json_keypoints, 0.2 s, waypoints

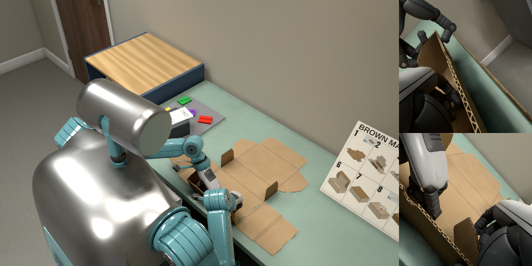R 381 -88 45, 0 0 -100, 99 13 0, 22, tips 16 20 107, 17 71 108, 6 44 74. L 400 33 -1, 1 1 -100, -2 100 1, 27, tips 16 -18 106, 16 -76 107, 6 -44 74. Base. Camera -238 -596 1146, 50 54 -67, 73 -68 0
{"right": {"points": [380.5, -87.8, 165.3, 359.7, -91.1, 45.3, 401.6, -85.6, 45.3], "thumb": [16.4, 20.0, 106.6], "index": [17.0, 70.8, 107.7], "middle": [6.1, 43.6, 74.4]}, "left": {"points": [399.2, 31.9, 118.5, 399.8, 56.1, -1.3, 400.5, 9.6, -1.7], "thumb": [15.9, -18.0, 106.4], "index": [16.3, -75.6, 106.8], "middle": [6.1, -43.5, 73.9]}, "base": [0.0, 0.0, 0.000]}

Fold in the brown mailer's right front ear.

{"right": {"points": [380.8, -78.9, 164.5, 364.2, -80.8, 44.5, 397.2, -77.1, 44.5], "thumb": [16.9, 28.5, 104.6], "index": [18.5, 62.8, 104.2], "middle": [6.1, 43.6, 72.4]}, "left": {"points": [399.9, 30.2, 104.9, 399.3, 63.0, -14.0, 400.4, 5.9, -16.1], "thumb": [15.9, -15.1, 106.5], "index": [13.3, -92.1, 111.8], "middle": [6.1, -44.2, 73.3]}}
